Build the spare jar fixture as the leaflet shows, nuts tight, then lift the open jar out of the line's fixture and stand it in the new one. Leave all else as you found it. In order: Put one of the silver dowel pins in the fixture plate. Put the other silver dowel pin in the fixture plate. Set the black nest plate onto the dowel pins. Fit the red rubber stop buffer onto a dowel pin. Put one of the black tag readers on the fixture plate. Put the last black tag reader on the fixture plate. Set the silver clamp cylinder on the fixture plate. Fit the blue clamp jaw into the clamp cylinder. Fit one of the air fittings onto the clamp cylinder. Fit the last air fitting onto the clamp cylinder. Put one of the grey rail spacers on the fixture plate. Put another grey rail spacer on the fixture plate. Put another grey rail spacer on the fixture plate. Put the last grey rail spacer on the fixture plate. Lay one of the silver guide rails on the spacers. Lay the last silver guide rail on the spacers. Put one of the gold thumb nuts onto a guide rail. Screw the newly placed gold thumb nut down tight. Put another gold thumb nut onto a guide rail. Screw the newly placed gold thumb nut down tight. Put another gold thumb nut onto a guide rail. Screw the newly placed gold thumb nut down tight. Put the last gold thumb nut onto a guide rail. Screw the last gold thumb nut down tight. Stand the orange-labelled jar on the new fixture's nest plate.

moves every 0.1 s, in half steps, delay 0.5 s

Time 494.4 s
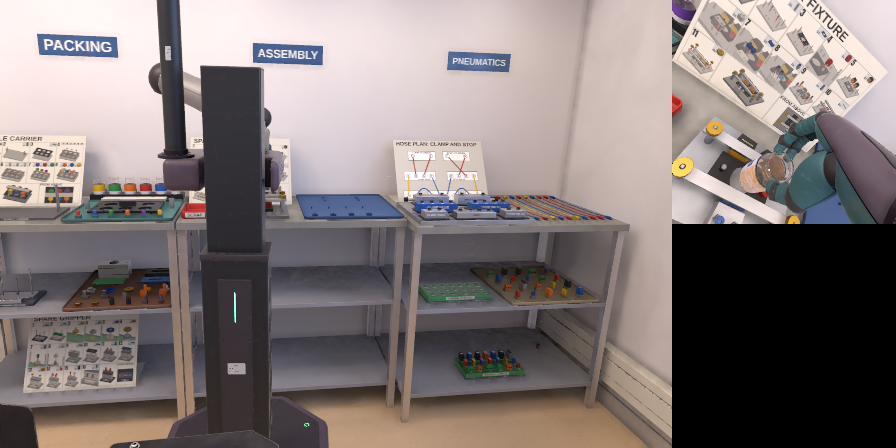C515 R427580732500600499485501599030t515522624i524568626m506566625r490542556l478542551e370499654

R504536498
R502536498500500500500e498530508
R502534498
R502526498
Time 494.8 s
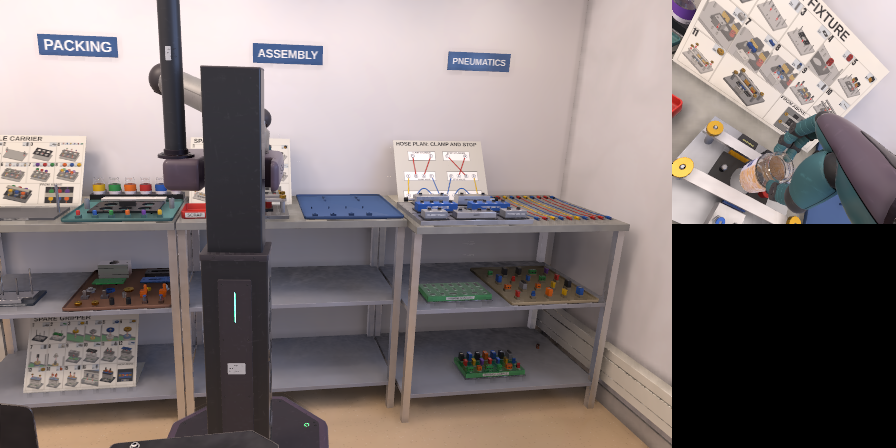C515 R427582732500600499485501599030t515522624i524568626m506566625r490542556l478542551e370500655

R502518498
hold
R502504498
hold
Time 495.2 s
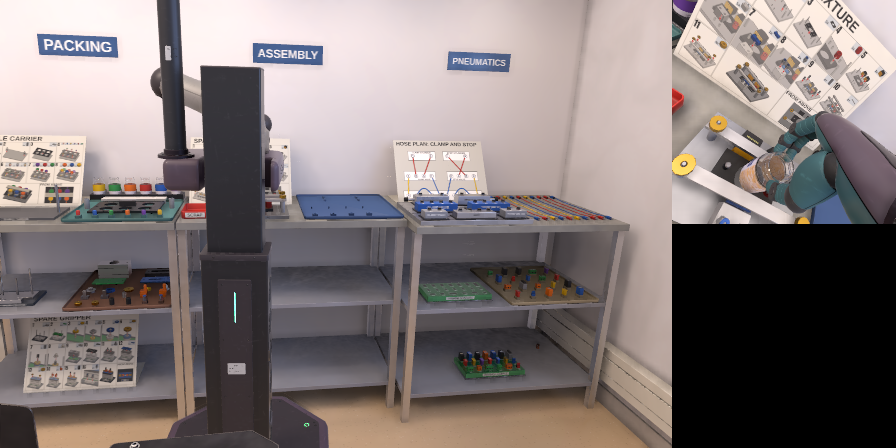C515 R427588732499600498485502599030t515522624i524568626m506566625r490542556l478542551e371504656

hold
hold
hold
R502502496502500500500
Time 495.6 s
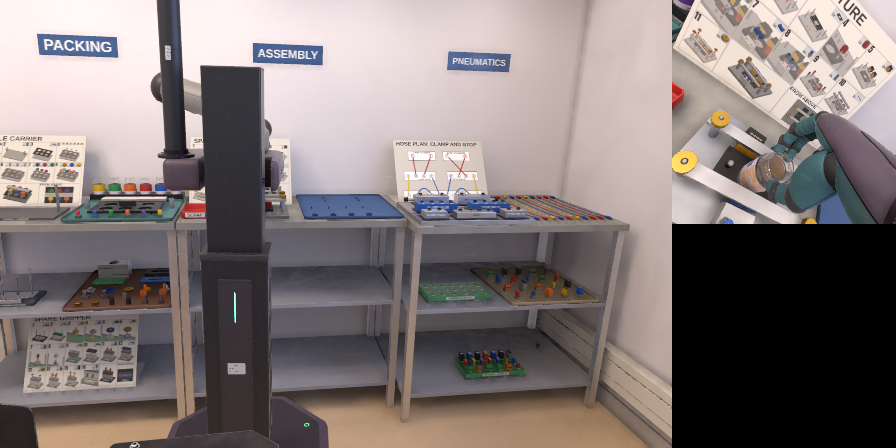C515 R427591732499600498485502599030t515522624i524568626m506566625r490542556l478542551e371505657

R502508496504500498500
R502512496
R502512498
R502512498
R502512498
R502514498
